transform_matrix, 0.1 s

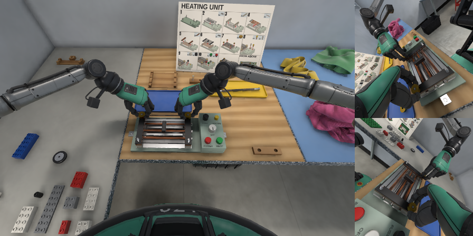R 458 -42 865, 0 -1 -100, 0 100 -1, 18, tips 15 30 124, 24 63 125, 6 64 125, -10 42 57, -22 41 51. L 461 137 865, 0 0 -100, 0 100 0, 17, tips 15 -31 124, 23 -64 125, 5 -63 125, -10 -42 57, -22 -41 51. Base. Head 0 52. Camera 98 0 1362, 57 0 -82, 0 -100 0
right matrix: -1.000 0.002 -0.001 0.458 0.002 1.000 -0.010 -0.042 0.001 -0.010 -1.000 0.865; gripper: 0.018; thumb: 0.015 0.030 0.124; index: 0.024 0.063 0.125; middle: 0.006 0.064 0.125; ring: -0.010 0.042 0.057; little: -0.022 0.041 0.051
left matrix: -1.000 -0.003 0.001 0.461 -0.003 1.000 0.001 0.137 -0.001 0.001 -1.000 0.865; gripper: 0.017; thumb: 0.015 -0.031 0.124; index: 0.023 -0.064 0.125; middle: 0.005 -0.063 0.125; ring: -0.010 -0.042 0.057; little: -0.022 -0.041 0.051
base: 0.000 0.000 0.000
head: -0.001 0.909

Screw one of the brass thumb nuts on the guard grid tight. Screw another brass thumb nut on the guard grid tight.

right matrix: -0.940 0.341 -0.005 0.459 0.341 0.940 -0.009 -0.042 0.002 -0.010 -1.000 0.864; gripper: 0.003; thumb: 0.016 0.047 0.119; index: 0.022 0.055 0.123; middle: 0.006 0.055 0.122; ring: -0.011 0.042 0.056; little: -0.021 0.041 0.051
left matrix: -0.942 0.336 0.001 0.460 0.336 0.942 0.001 0.136 0.000 0.001 -1.000 0.865; gripper: 0.002; thumb: 0.017 -0.052 0.116; index: 0.021 -0.052 0.121; middle: 0.005 -0.054 0.120; little: -0.021 -0.041 0.051
